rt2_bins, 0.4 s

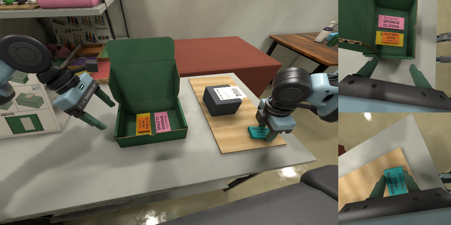R 384 -419 29, -8 -24 -97, -95 30 1, 47. L 517 123 117, -9 -41 -91, -98 20 0, 86. Base. Head -13 48. Camera 218 -17 417, 65 -15 -75, -22 -98 0

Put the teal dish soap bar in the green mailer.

0 129 127 179 128 128 128 166 128 128 128 128 128 128 56 128 128 128 128 128
